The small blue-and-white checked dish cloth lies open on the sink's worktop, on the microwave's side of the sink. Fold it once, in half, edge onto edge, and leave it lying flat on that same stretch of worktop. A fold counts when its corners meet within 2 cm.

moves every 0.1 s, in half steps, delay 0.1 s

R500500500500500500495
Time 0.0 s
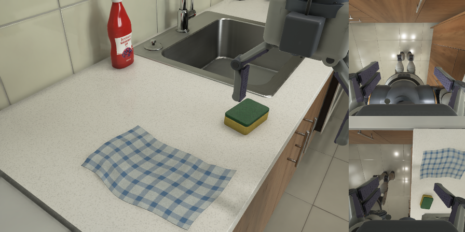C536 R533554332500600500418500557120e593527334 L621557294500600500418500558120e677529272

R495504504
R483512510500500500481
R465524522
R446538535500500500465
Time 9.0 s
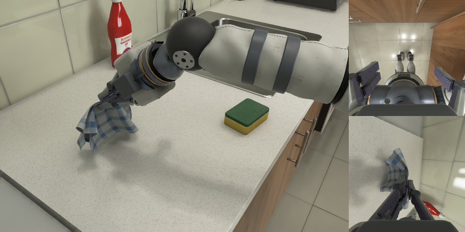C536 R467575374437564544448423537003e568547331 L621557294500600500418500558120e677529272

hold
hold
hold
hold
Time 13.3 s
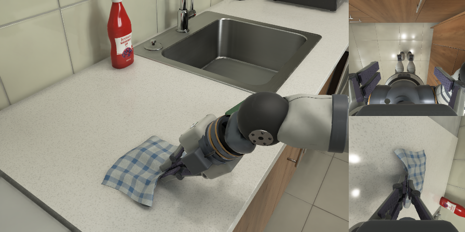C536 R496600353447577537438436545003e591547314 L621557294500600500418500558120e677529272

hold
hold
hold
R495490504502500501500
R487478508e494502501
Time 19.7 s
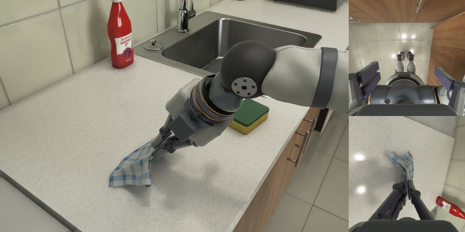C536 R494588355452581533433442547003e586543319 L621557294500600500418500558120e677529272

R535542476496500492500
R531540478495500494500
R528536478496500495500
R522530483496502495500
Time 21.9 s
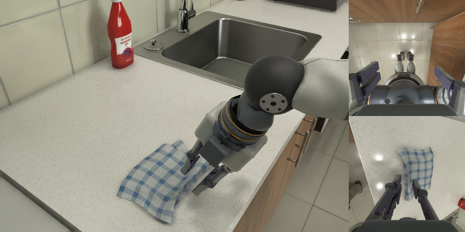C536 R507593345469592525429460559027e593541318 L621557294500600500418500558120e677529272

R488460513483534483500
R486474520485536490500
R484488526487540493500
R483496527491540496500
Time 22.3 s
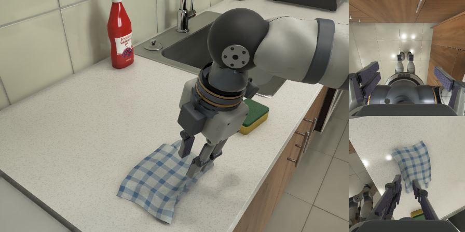C536 R505586347484597520442474577027e582540325 L621557294500600500418500558120e678529272

R483498527491540496500
R483498527491540499500
R482498529491542499500
R483498527491540499500
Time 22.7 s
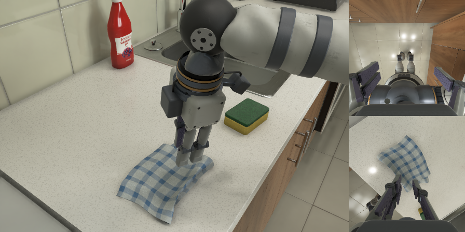C536 R502586353491598517466481592027e573541331 L621557294500600500418500558120e677529272

R483498527490540497500
R485498528490540497500
R483500527491540496500
R483502527491540499500
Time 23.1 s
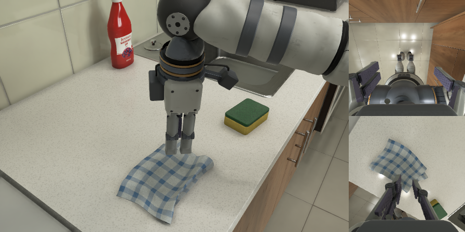C536 R499585358498599512492488599027e566543339 L621557294500600500418500558120e678529272

R481508526491540499500
R483512524492540501500e474516526
R484518523493540503500
R482522522492540504500
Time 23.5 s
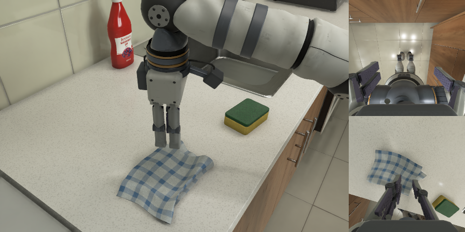C536 R495587363501600507520493598027e559545346 L621557294500600500418500558120e678529272

R482524522492540504500
R481522523492540504500
R484522523492540504500
R484522523492540504500
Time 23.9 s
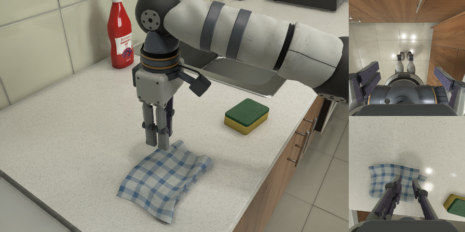C536 R491591368500600501547499588027e556548350 L621557294500600500418500558120e678529272

R485522521495538504500
R486516517496530502500
R490512510496520502500
hold
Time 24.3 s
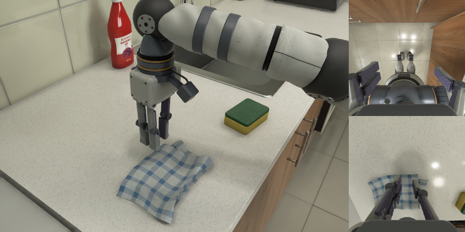C536 R489595371498600498566503575027e553550353 L621557294500600500418500558120e678529272

R498502503499504502500
hold
hold
hold
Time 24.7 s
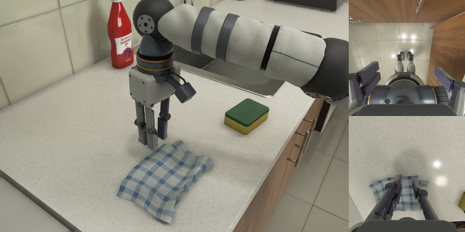C536 R488596372497600497568504573027e553550354 L621557294500600500418500558120e678529272

R502506501
R499516504
R498526506500502500500
R497532508
R498530506500502500500e495516489
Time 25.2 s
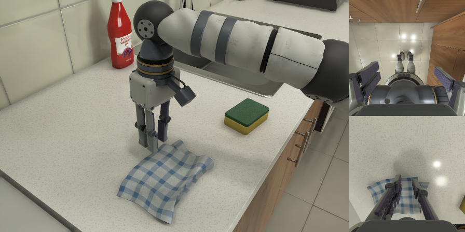C536 R488599373497600497569504573027e553551353 L621557294500600500418500558120e678529272

R499526504
R499518502
R498512499
hold
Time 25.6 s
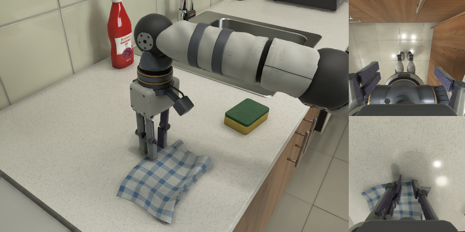C536 R488603374497600497569504572027e552553352 L621557294500600500418500558120e677529272

hold
R498510499499500502494
R498510499498500503490
R497510498496500502490
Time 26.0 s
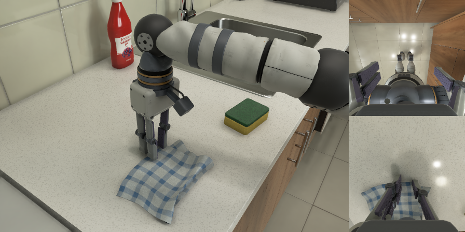C536 R488603374497600497569504572027e552553352 L621557294500600500418500558120e677529272

R495510497496500502490
R493510495495500504500
R492510494495500504491
R491510491495502504491
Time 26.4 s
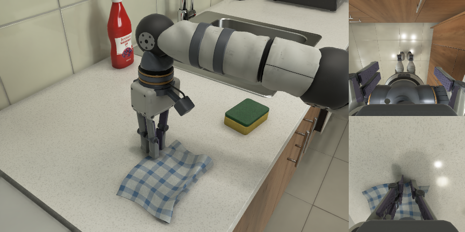C536 R488603373496600496569506572017e552552352 L621557294500600500418500558120e677529272

R490512490497502505491
R490512493497500505500
R490514493
R493512495496500502494
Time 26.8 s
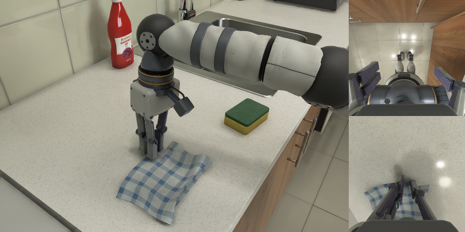C536 R487603372494600494569509572011e553552352 L622557294500600500418500558120e677529272

R495512497
hold
hold
R497504498
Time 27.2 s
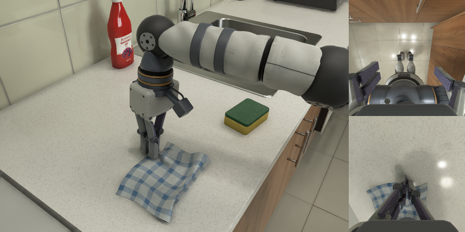C536 R486604372493599492569510571003e553552352 L622557294500600500418500558120e677529272

R498498496
R502484494
R505472493
R507464493
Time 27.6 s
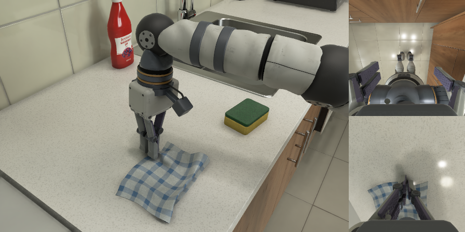C536 R486602371493599492569511571003e553551352 L621557294500600500418500558120e677529272

R506466495
R505474496
R504482498
R501490498
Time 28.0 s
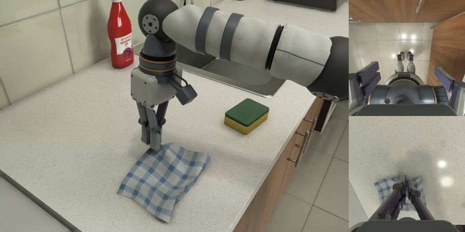C536 R487596370493599492569511571003e555549352 L621557294500600500418500558120e677529272

hold
hold
hold
R506502502500504500500
R513500507500508500500
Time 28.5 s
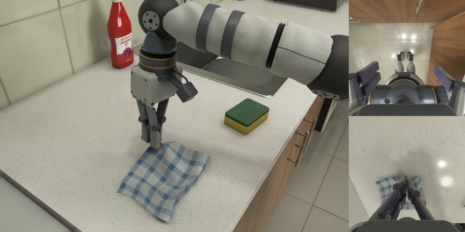C536 R488595370493599492569511571003e555548353 L621557294500600500418500558120e677529272

R520500510500514500500
R525498513500516500500
R523500512501516498500
R519498508501512498500
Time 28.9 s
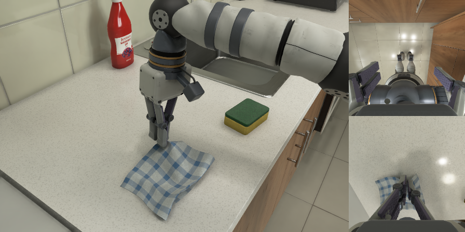C536 R492595372491599493576511565003e557546350 L621557294500600500418500558120e677529272

hold
hold
hold
hold
R501494498
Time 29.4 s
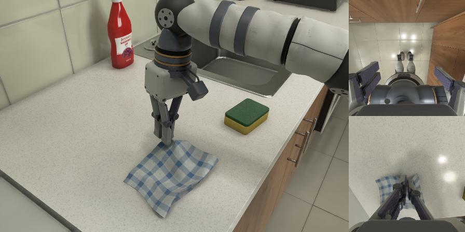C536 R493595373492599493578511561003e559545348 L621557294500600500418500558120e677529272

R502484497e501502496
R505472496
R507466493
R505468493
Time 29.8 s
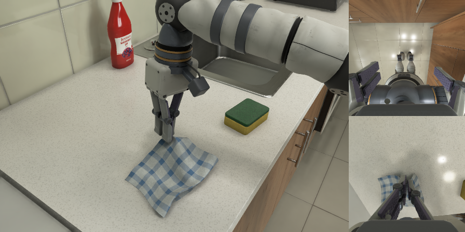C536 R494592372492599493578511562003e559545348 L621557294500600500418500558120e677529272

R503476495
R501488498
R501496498
hold
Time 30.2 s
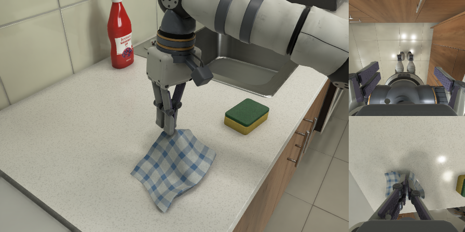C536 R495587372492599493578511562003e560543349 L621557294500600500418500558120e677529272

hold
hold
R496508502
R492518504
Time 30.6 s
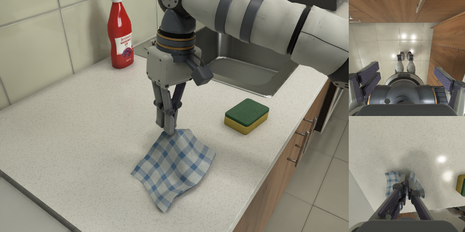C536 R495587371492599493578510562003e560543349 L621557294500600500418500558120e677529272

R484528506
R480532503
R480528500
R485520497
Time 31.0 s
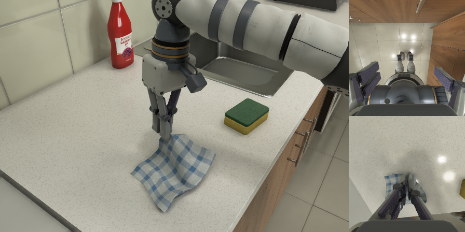C536 R492591372492599493578510562003e558545350 L621557294500600500418500558120e678529272

R491510496
hold
hold
hold
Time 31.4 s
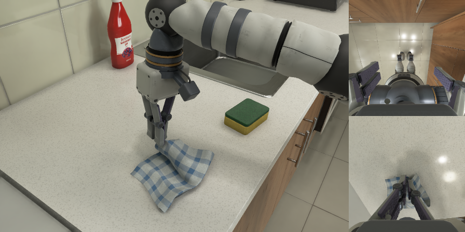C536 R490594372492599493578510562003e556547350 L621557294500600500418500558120e678529272

R495504497
R489508495500498500500
R484514491500494500500
R480518490500492500500
R480522490499492502500
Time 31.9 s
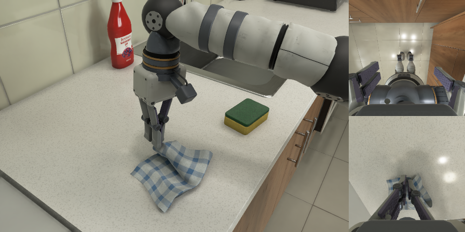C536 R488595371492599493577510563003e555548351 L621557294500600500418500558120e677529272

R481522492499494502500
R486520492
R492514494500498500500
R500508503500502500500
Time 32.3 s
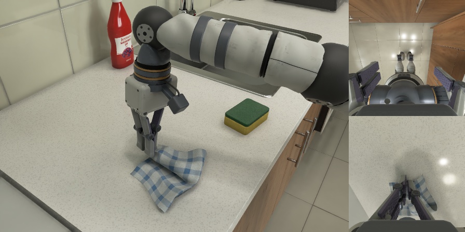C536 R485600369492599493574511566003e553551353 L621557294500600500418500558120e678529272

R510502510500506500500
R520500520500510500500
R527502524502512501500
R532504528500516500500e515490476
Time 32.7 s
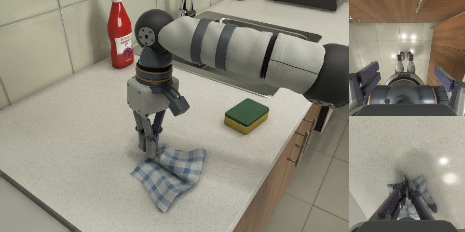C536 R486601370492599493576511564003e554550351 L621557294500600500418500558120e677529272

R534504524500518500500
R536504521501520498500
R538504520501520498500
R536504516501518498500
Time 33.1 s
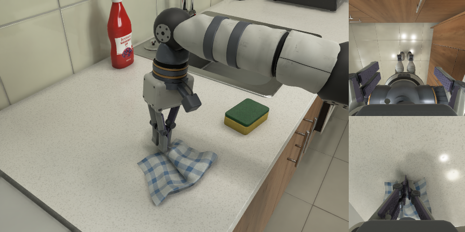C536 R493602375491599494583511554003e557548346 L621557294500600500418500558120e677529272

R532504513501514498500
R526504509501510498500
R518502506501508498500
R509502504
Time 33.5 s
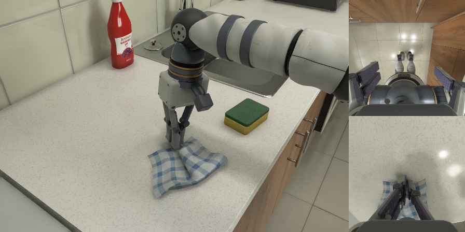C536 R499602378490599495589511545003e560546343 L621557294500600500418500558120e677529272

hold
hold
hold
R501500498500500500513
hold
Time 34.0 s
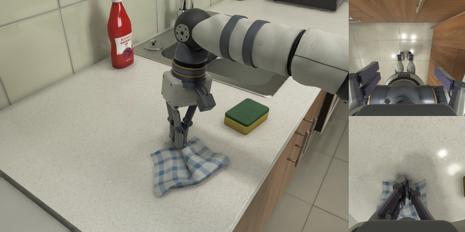C536 R500602379491599496589510543003e561546342 L621557294500600500418500558120e677529272

R500500500
hold
hold
hold
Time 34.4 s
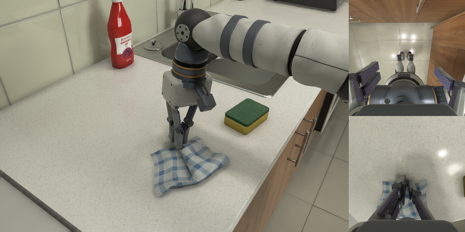C536 R500602379490599496589511543013e561546342 L621557294500600500418500558120e677529272

R500500500500500500506
R500498500
R500494500
R500490500
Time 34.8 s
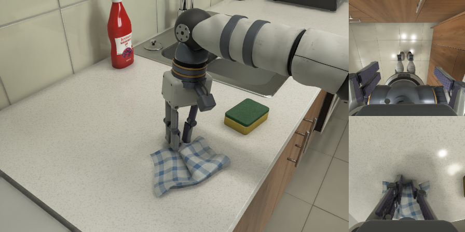C536 R500602379490599496589511543022e561546342 L621557294500600500418500558120e677529272

R500486497501502498507
R498482496501504496500
R495480489502510494500
R494484484503518490500
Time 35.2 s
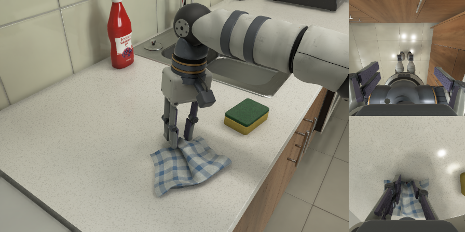C536 R500600378492600496590509542029e561545343 L621557294500600500418500558120e677529272

R493488483505520486503
R493492485505518489500
R496496492502510494500
hold
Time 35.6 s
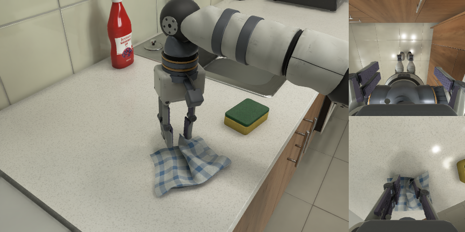C536 R499597375499600500595501531032e559548344 L621557294500600500418500558120e678529272

R500500500
R500500500500500500500
hold
R500500500502502501504
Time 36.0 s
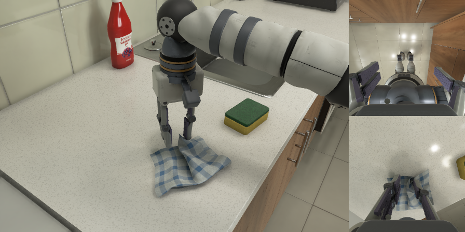C536 R499597375500600500596500530032e558548344 L621557294500600500418500558120e678529272

R502500501505502503500
R504500501511504505510
R507500500517508510500
R509502501522510511507e522518445
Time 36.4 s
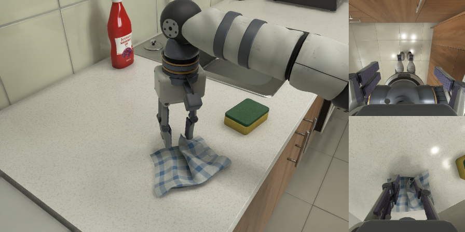C536 R499597375497600505596501527041e559548341 L621557294500600500418500558120e677529272

R509510501519508508500
R506520502511506505500
R503528500
R500530500
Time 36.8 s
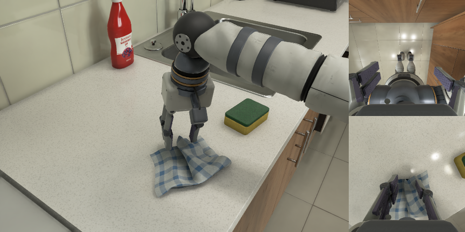C536 R501599375492598515597505522043e563551333 L621557294500600500418500558120e677529272

R500524500
R500518500
hold
R498510499500500500500
